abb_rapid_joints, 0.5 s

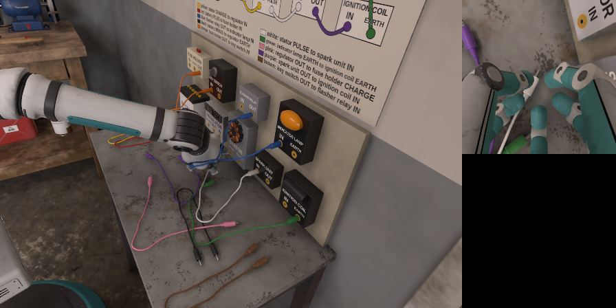R joints 34 19 90 45 61 22, 655 -215 55, 57 36 -74, 32 -92 -21, 29, tips 0 -22 147, 22 -7 147, 13 18 147, -13 19 147, -23 -8 146. Torso joints 347. Base. Camera 216 -711 553, 59 55 -59, 71 -70 5
MoveAbsJ [34.1,18.8,90.1,45.1,60.6,22.1], vmax, fine, tool0;
g_MoveTo 29.2;
Set_thumb [0.0,-22.3,146.7];
Set_index [21.8,-7.1,146.7];
Set_middle [13.3,18.1,147.1];
Set_ring [-13.4,18.7,146.5];
Set_little [-22.6,-7.6,146.4];
Set_torso [347.4];
Set_base [0.0,0.0,0.0];

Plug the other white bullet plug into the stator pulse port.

MoveAbsJ [33.9,19.6,91.0,46.1,59.1,20.8], vmax, fine, tool0;
g_MoveTo 23.3;
Set_thumb [0.0,-20.5,146.5];
Set_index [19.7,-6.9,146.5];
Set_middle [13.1,17.0,146.6];
Set_ring [-12.0,17.4,146.2];
Set_little [-20.7,-6.6,146.1];
Set_base [-0.1,0.0,0.0];
